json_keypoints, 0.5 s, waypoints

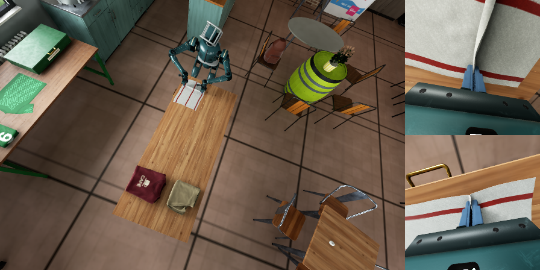R 478 -144 793, 1 0 -100, -100 0 -1, 3. L 477 119 793, 1 0 -100, -100 0 -1, 3. Base. Camera 1833 320 2724, -37 1 -93, -35 93 15
{"right": {"points": [477.6, -143.5, 913.4, 489.8, -143.8, 793.5, 467.1, -143.8, 793.3]}, "left": {"points": [475.9, 119.4, 913.4, 465.3, 118.9, 793.4, 487.9, 118.9, 793.5]}, "base": [0.0, 0.0, 0.000]}

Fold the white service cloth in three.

{"right": {"points": [486.1, -144.9, 934.3, 496.5, -144.7, 814.3, 475.0, -144.7, 814.4]}, "left": {"points": [484.9, 119.6, 933.3, 473.9, 119.7, 813.3, 496.2, 119.7, 813.4]}, "base": [0.0, 0.2, 0.000]}
